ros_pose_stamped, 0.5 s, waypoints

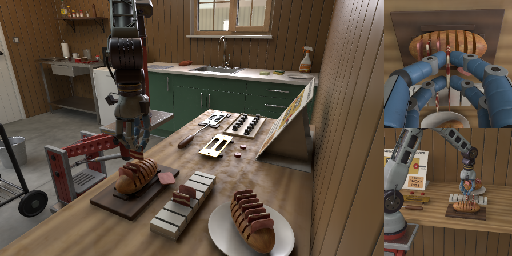R 610 -378 148, 0 0 -100, 0 100 0, 0, tips 18 -7 147, 18 9 146, -18 8 146, -18 -8 146. Camera 1030 -850 446, -42 83 -37, 89 45 1
pose: {position: {x: 0.6095, y: -0.3776, z: 0.1480}, orientation: {x: 0.000, y: 1.000, z: -0.001, w: 0.001}}
gripper: {position: 0.0000}
thumb: {thumb_x: 0.0184, thumb_y: -0.0073, thumb_z: 0.1465}
index: {index_x: 0.0184, index_y: 0.0086, index_z: 0.1463}
middle: {middle_x: -0.0184, middle_y: 0.0076, middle_z: 0.1461}
ring: {ring_x: -0.0184, ring_y: -0.0084, ring_z: 0.1461}

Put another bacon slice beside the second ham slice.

pose: {position: {x: 0.6077, y: -0.3772, z: 0.1337}, orientation: {x: 0.000, y: 1.000, z: 0.000, w: 0.000}}
thumb: {thumb_x: 0.0184, thumb_y: -0.0008, thumb_z: 0.1435}
index: {index_x: 0.0184, index_y: -0.0016, index_z: 0.1420}
middle: {middle_x: -0.0184, middle_y: -0.0013, middle_z: 0.1424}
ring: {ring_x: -0.0184, ring_y: 0.0008, ring_z: 0.1420}
